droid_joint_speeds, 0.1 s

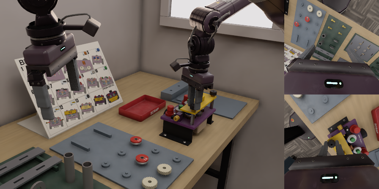R joints 109 43 -128 110 -62 4 -88, 442 -206 140, 0 0 -100, 88 -47 0, 25. L joints 131 44 -135 90 -72 36 151, 523 286 304, -4 -14 -99, -36 92 -11, 110. Torso joints 849. Base. Camera 85 652 541, 51 -77 -38, -82 -57 3

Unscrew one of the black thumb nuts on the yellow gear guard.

[0.13, -0.08, -0.13, -0.04, 0.06, 0.18, -2.06, 0.82, 0.01, 0.00, 0.00, 0.00, -0.01, 0.00, -0.01, 0.00, -0.003, 0.000, 0.000, 0.00]
